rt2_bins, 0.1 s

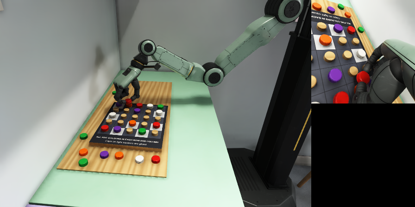R 763 115 58, -1 0 -100, 83 56 -1, 13, tips 23 33 128, 24 78 130, 8 53 81, -13 50 72. Base. Camera 673 979 527, -4 -87 -48, -100 4 1

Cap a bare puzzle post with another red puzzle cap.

0 131 142 127 129 128 130 234 128 128 128 128 128 128 128 128 128 128 128 128 128 128 128
